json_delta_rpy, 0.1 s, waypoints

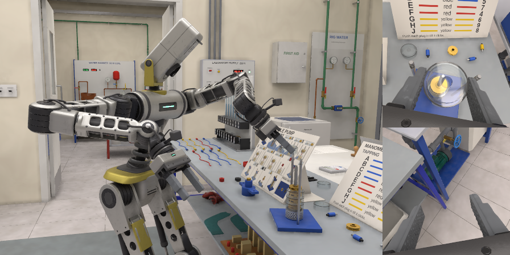R 453 -360 187, 72 1 -69, 1 -100 0, 65. L 596 16 260, 64 34 -69, 47 -88 0, 56. Base. Camera 921 -1100 476, -53 84 -13, 84 54 1

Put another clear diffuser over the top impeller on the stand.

{"right": {"position": {"x": 1.0, "y": 1.0, "z": -0.3}}, "left": {"position": {"x": 9.7, "y": 5.2, "z": -3.9}, "rotation": {"roll": -0.1, "pitch": 0.1, "yaw": -0.2}, "grip": 0.42}}
